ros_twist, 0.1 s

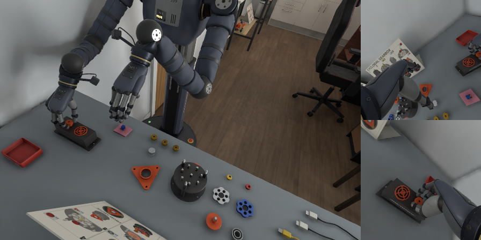R 627 -127 70, 0 0 -100, 100 7 0, 15, tips 29 33 123, 26 68 125, 1 58 123, -10 43 55, -22 42 51. L 579 116 242, 0 0 -100, -100 0 0, 96, tips 15 12 123, 21 -106 124, 4 -106 125, -13 -107 122, -28 -104 102. Base. Camera 958 430 675, -67 -23 -70, -44 89 13

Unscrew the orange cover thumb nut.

right_twist: {linear: {x: 0.002, y: 0.003, z: 0.002}, angular: {x: 0.00, y: 0.00, z: 0.00}}
right_gripper: {position: 0.026}
right_thumb: {thumb_x: -0.044, thumb_y: -0.021, thumb_z: 0.010}
right_index: {index_x: -0.002, index_y: -0.019, index_z: 0.000}
right_middle: {middle_x: 0.016, middle_y: 0.044, middle_z: 0.013}
right_ring: {ring_x: 0.000, ring_y: -0.010, ring_z: 0.020}
right_little: {little_x: 0.005, little_y: -0.026, little_z: 0.022}
left_twist: {linear: {x: 0.000, y: 0.000, z: 0.000}, angular: {x: 0.00, y: 0.00, z: 0.00}}
left_gripper: {position: 0.096}
left_thumb: {thumb_x: 0.000, thumb_y: 0.000, thumb_z: 0.000}
left_index: {index_x: 0.000, index_y: 0.000, index_z: 0.000}
left_middle: {middle_x: 0.000, middle_y: 0.000, middle_z: 0.000}
left_ring: {ring_x: 0.000, ring_y: 0.000, ring_z: 0.000}
left_little: {little_x: 0.000, little_y: 0.000, little_z: 0.000}
cmd_vel: {linear: {x: 0.001, y: 0.000}, angular: {z: 0.01}}
